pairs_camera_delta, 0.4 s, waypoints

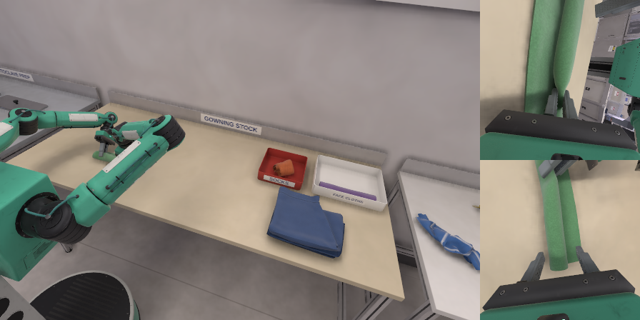R -571 -8 1292, -25 57 78, 31 -72 62, 64. L -738 -26 1357, -5 96 -26, -14 -26 -96, 10. Base. Camera 901, 7 -78 -62

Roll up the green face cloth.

R: position x=-4 y=+25 z=+18 rotation rx=+4.6 ry=+1.2 rz=-1.1 grip=-3 | L: position x=+0 y=+0 z=+0 rotation rx=-0.2 ry=-0.1 rz=+0.1 grip=-3
